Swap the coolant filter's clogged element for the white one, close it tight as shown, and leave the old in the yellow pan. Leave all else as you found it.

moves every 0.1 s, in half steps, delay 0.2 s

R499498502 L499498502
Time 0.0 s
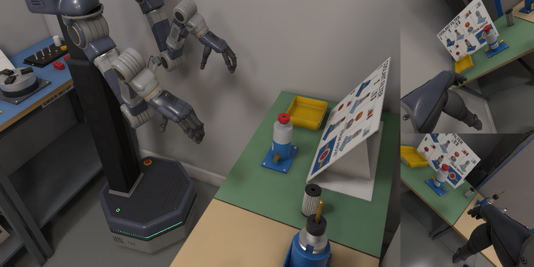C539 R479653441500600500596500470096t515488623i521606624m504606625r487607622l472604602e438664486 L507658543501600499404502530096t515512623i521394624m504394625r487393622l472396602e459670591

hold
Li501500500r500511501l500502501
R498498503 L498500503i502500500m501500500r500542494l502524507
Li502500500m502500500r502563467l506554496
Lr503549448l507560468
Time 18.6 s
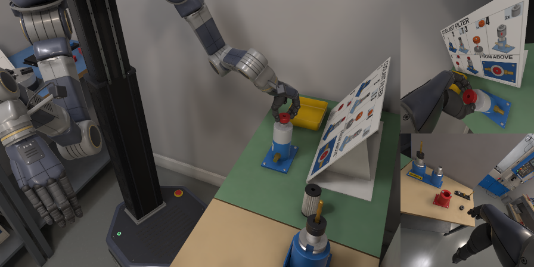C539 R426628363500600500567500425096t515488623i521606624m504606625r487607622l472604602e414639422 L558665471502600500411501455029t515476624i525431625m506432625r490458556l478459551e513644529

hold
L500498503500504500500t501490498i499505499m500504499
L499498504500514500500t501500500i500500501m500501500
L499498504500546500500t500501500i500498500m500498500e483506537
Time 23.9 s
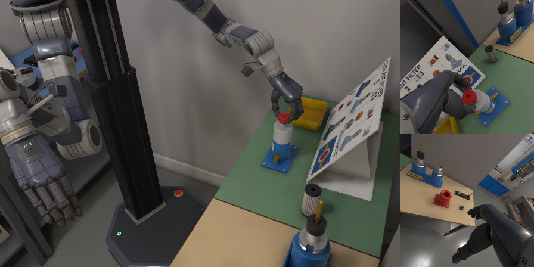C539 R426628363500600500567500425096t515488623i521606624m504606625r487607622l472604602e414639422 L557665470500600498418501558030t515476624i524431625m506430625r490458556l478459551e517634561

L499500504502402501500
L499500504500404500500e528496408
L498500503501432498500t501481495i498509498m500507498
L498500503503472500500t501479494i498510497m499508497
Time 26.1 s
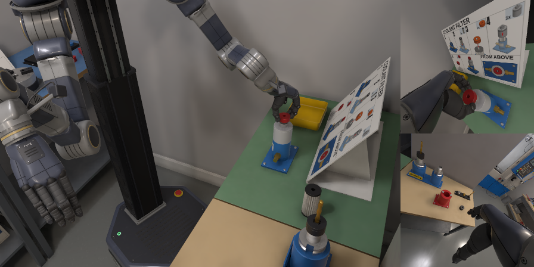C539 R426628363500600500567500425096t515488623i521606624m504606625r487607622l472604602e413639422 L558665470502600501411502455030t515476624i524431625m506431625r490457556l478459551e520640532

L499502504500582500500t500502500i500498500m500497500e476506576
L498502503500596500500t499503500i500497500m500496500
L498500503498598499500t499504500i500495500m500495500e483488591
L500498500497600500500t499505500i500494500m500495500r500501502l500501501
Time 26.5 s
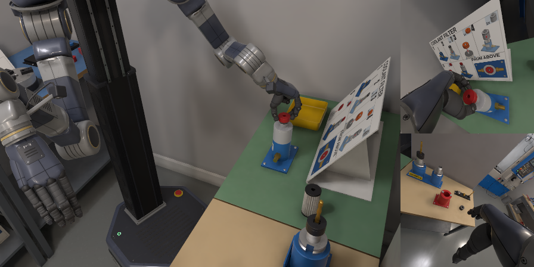C539 R426628363500600500567500425096t515488623i521606624m504606625r487607622l472604602e413639422 L558665471501600500400501498035t516479625i524429625m506429625r490457556l478459551e515641546

L500500500499600502500r500502506l501502505
L499498502500600500500r500501504l500501504e533440572
L498498503497598500500r500503504l501501506
L498500503499596502500i499500500r500502504
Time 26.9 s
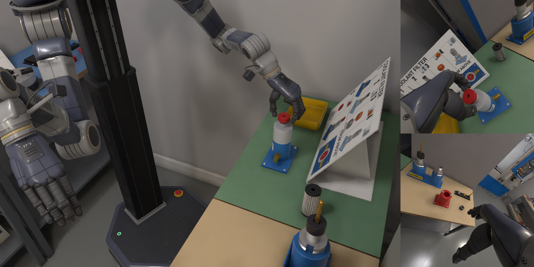C539 R426628363500600500567500425096t515488623i521606624m504606625r487607622l472604602e413639422 L557665471500600500426501567046t515484625i524422625m506423625r490459560l478460554e518632564

L500498503499594502500l501501504
L502496501497594500500r500500502l500500502
L501494498496594502500r500500502
L500494500499596502500r500499501
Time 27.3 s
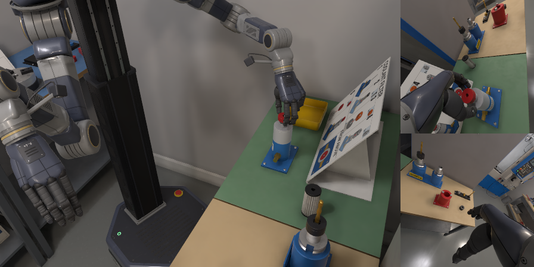C539 R426628363500600500567500425096t515488623i521606624m504606625r487607622l472604602e413639422 L557666471499600500482500598047t515484625i524422625m506423625r490461564l479461559e527620569

L500496500499598502500r500499501
L500498500499598502500
L499498502498598499500e550464415
L497498500498598499500
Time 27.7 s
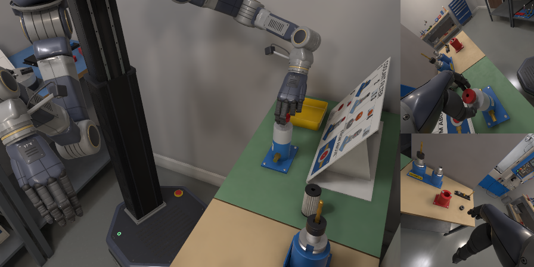C539 R426628363500600500567500425096t515488623i521606624m504606625r487607622l472604602e413639422 L557665472498600500560501580047t515484625i523422625m506423625r490460566l479461560e541612554

L497500500500598500500
L497500500500598500500e528464402
L497498500500598500500
L498498499501598498500
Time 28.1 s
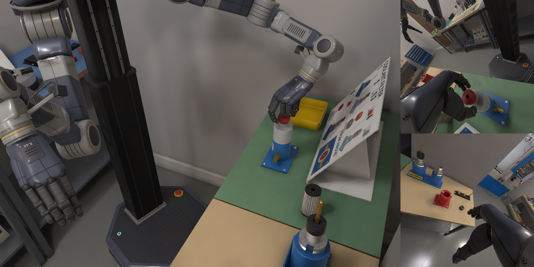C539 R426628363500600500567500425096t515488623i521606624m504606625r487607622l472604602e413639422 L557665472498600500599502516047t515484625i523422625m506423625r490460566l479461560e549604535

L500500500501594498500e504470425
L499500502500564500500
L499498502500524500500
hold
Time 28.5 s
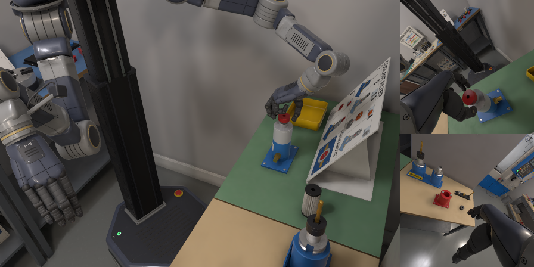C539 R426628363500600500567500425096t515488623i521606624m504606625r487607622l472604602e413639422 L558665471499600502585502448047t515484625i523422625m506423625r490460566l479461560e550598521

hold
L499500502500496500500t500497500i500502500m500502500
L497500500500488500500t500489500i500511500m500510500
L496500502498454499500t500488500i500512500m500511500
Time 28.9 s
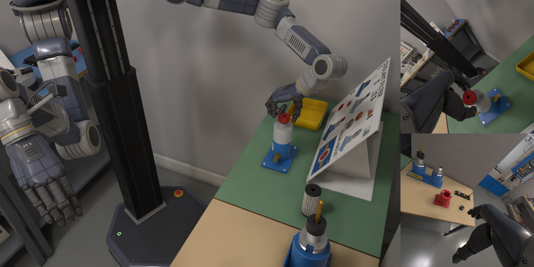C539 R426628363500600500567500425096t515488623i521606624m504606625r487607622l472604602e413639422 L558665471498600502583502444046t515484625i523422625m506423625r490460566l479461560e550598520

L496498502500418497500t500492500e498522555
L498498503500404500500t501495498i500501499m500500499
L499498504499402502500t503485496i499504498m500503498r500500497l500500497e490526581
L500498503500402500500t504478493i499508497m500507496l501500497
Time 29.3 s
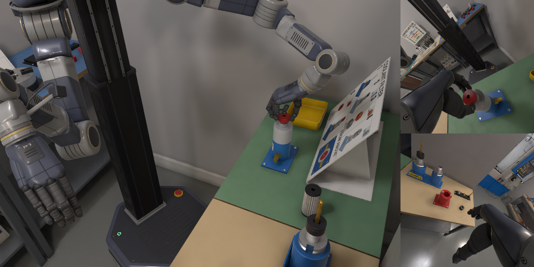C539 R426628363500600500567500425096t515488623i521606624m504606625r487607622l472604602e413639422 L557665471499600501599501485032t514478625i524431626m506431626r490460566l479461560e549603531

L498498503500402500500t504480495r500500497
L496498502500402500500t504480495i498511498m500510497r500500497l501499498e461536590
L496498502500402500500l501500498
L496498502498402499500r500500497l500500498e451530580
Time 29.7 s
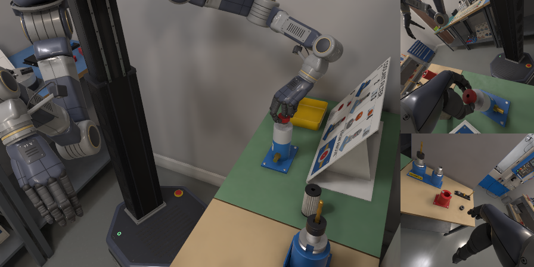C539 R426628363500600500567500425096t515488623i521606624m504606625r487607622l472604602e413639422 L557665471498600500582501557030t514475624i524430625m506430624r490460562l479461557e543610551

L496498502498402499500r500500497l500500498
L499500502500406500500
L499500502500410500500t504480494i499512497r500499498l500499498
L496500502501412498500
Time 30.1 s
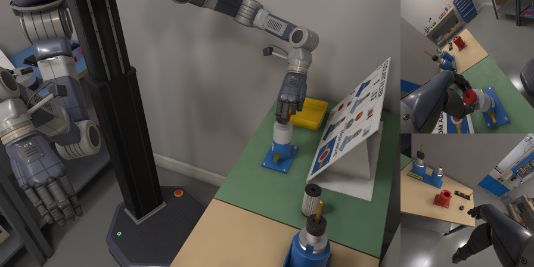C539 R426628363500600500567500425096t515488623i521606624m504606625r487607622l472604602e413639422 L557665471498600499521502598030t514475624i524430626m506430625r490460559l479460554e532616566

L496500502501414498500
L497498500500412500500r499499499l500499499
L497498500500406500500
L497498500501402498500
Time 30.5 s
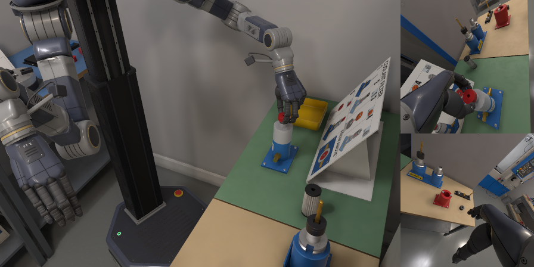C539 R426628363500600500567500425096t515488623i521606624m504606625r487607622l472604602e413639422 L557665471500600498456501590030t515475624i525430625m507430625r490459557l479459552e523625568

L497498500503400500500r500499499l500499499e479558422
L500498500503400500500
L500500500503402500500e506528404
L499500502501402498500
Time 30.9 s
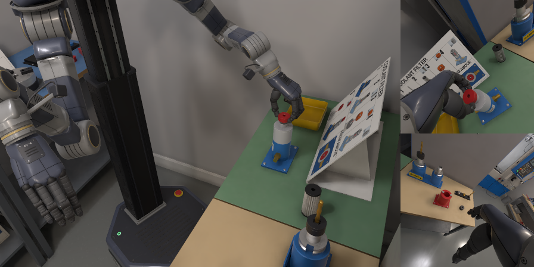C539 R426628363500600500567500425096t515488623i521606624m504606625r487607622l472604602e413639422 L558665471501600498406501535030t515476624i525431625m507431625r490458556l478458551e517638553

L497500500503400500500t505478494i498510497r500499500e525500402
L496498502503422500500
L497498500503464500500
hold
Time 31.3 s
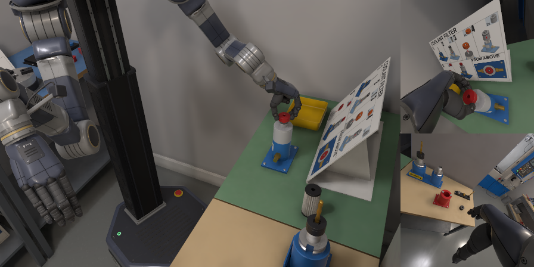C539 R426628363500600500567500425096t515488623i521606624m504606625r487607622l472604602e413639422 L558665471502600499407502463030t515476624i524431625m506432625r490457556l478458551e521639534

hold
hold
L499498502500504500500t501489498i499506499m500504499
L499498502500512500500t499500500i500501500m500501500
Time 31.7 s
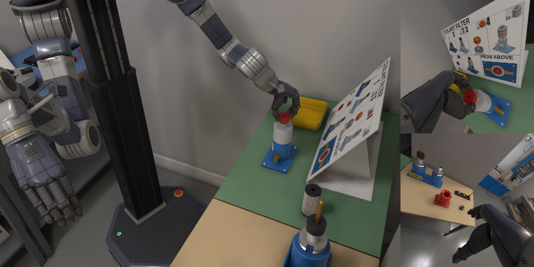C539 R426628363500600500567500425096t515488623i521606624m504606625r487607622l472604602e413639422 L558665471502600500411502455030t516476624i524431625m506432625r490457556l478458551e521639532

L499498502500546500500t500502500i500499500m500499500
L499500502499582502500t500502500i500497500m500497500e486502576
L499500502499596502500t500503500i500496500m500496500
L499498502500598500500t499506500i500494500m500493500r500501502l500501501e488484590
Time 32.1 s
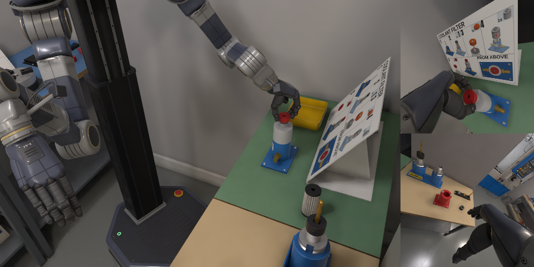C539 R426628363500600500567500425096t515488623i521606624m504606625r487607622l472604602e413639422 L558665470502600500402502479033t516478624i524430625m506430625r490457556l478458551e519640542

L499498502500598500500r500500504l501502505
L498500503500598500500i499497500r500501504l500501503e514452584
L498500503499598502500t500501500r500503504l501502505
L498500503499598502500r500502504l500500503
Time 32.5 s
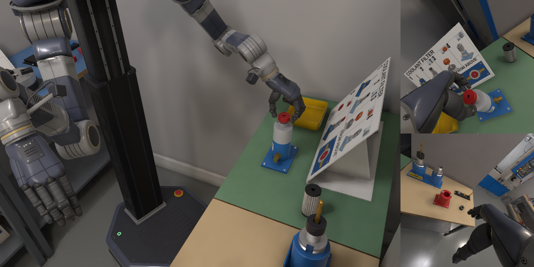C539 R426628363500600500567500425096t515488623i521606624m504606625r487607622l472604602e413639422 L557665470501600499415501552046t515484624i524424625m506423625r490458559l478459554e518633561

L500500503499594502500r500501505
L503498502499590502500l500500502
L502496501497590500500
L500496500497590500500
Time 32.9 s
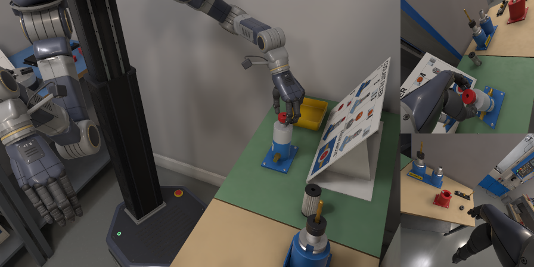C539 R426628363500600500567500425096t515488623i521606624m504606625r487607622l472604602e413639422 L557665471500600500472500596047t515484624i523423625m506422625r490460565l478460557e529618570

L498498499499592502500
L498498499499596502500l501501501
L497498500499598502500
L497498500500598500500e551466414
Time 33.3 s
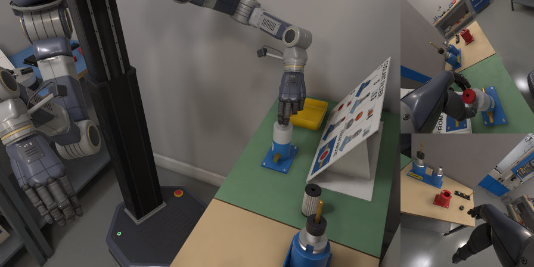C539 R426628363500600500567500425096t515488623i521606624m504606625r487607622l472604602e413639422 L557665471499600499541501591047t515484624i523423625m506422625r490460566l478460559e538612560

L498498499500598500500
L500498500500598500500
L499498502500598500500e526464404
L499498502500598497500
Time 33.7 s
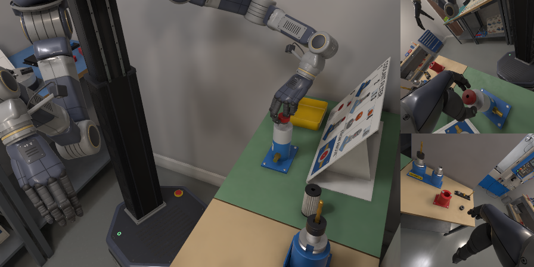C539 R426628363500600500567500425096t515488623i521606624m504606625r487607622l472604602e413639422 L557665471498600500592502538047t515484624i523423625m506422625r490460566l479461560e548606541

L499498502500598497500
L496500502500598500500e504472422
L497500500502572501500
L499500502501530498500
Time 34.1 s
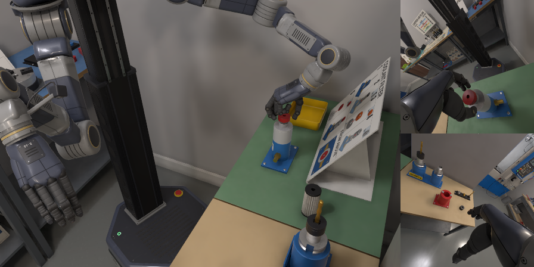C539 R426628363500600500567500425096t515488623i521606624m504606625r487607622l472604602e413639422 L558665471499600501596502473047t515484624i523423625m506422625r490460566l479461560e550601527

L499498504501506498500
L499498504500500500500
L499500502t500499500i500501500
L497500500500498500500t500490500i500509500m500509500
